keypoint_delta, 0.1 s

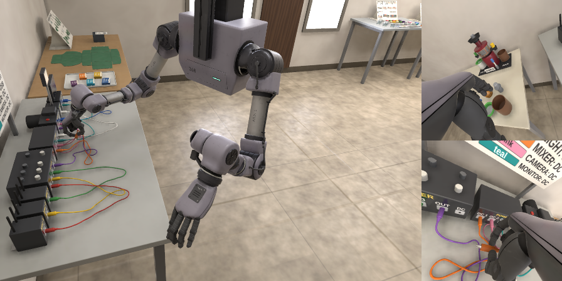R -567 791 1117, 23 97 -1, -96 23 16, 0, tips 15 39 108, 22 59 109, 5 46 62, -12 43 55, -28 40 50. L -22 635 514, 0 100 0, 63 0 78, 96, tips 15 12 123, 26 -106 124, 5 -106 125, -16 -106 122, -40 -102 103. Base. Camera 897, 4 57 82, 100 -6 0

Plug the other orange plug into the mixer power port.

R506502501489501477490500482t502507497i500493496m500500500r500500500l500500500 L500500500t500500500i500500500m500500500l500500500 B500500500
